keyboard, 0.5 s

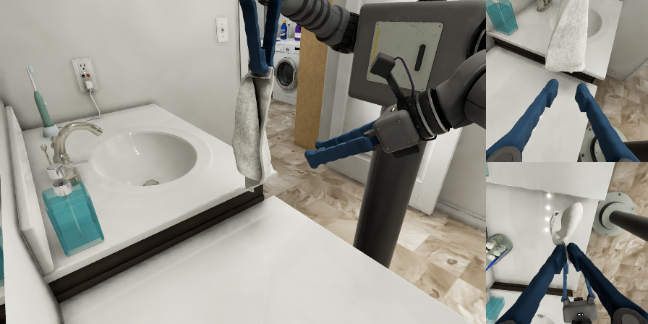R 32 90 530, 0 100 0, 57 0 82, 3. L 133 235 464, -67 56 48, 58 1 81, 30. Camera 1301, -1 47 88, 100 3 0

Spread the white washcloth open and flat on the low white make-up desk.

R> x3 L> a33 f12 s9 e16 l2
